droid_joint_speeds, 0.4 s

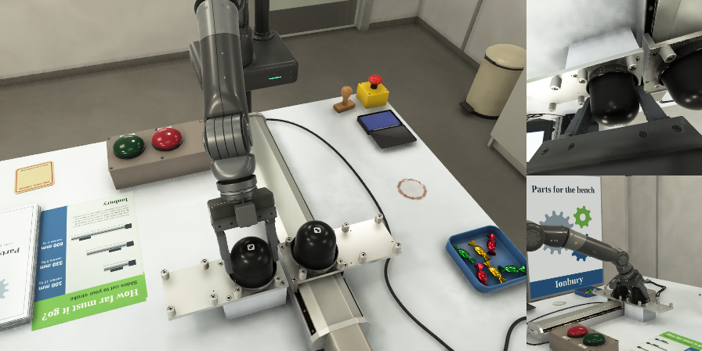R joints 17 53 7 60 5 33 -18, 900 -174 116, 57 0 -82, 0 100 0, 74. Camera 1300 -278 757, -67 21 -72, 30 95 0

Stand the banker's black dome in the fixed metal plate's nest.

[0.02, -0.06, 0.00, -0.12, 0.00, 0.18, 0.00, 0.41]
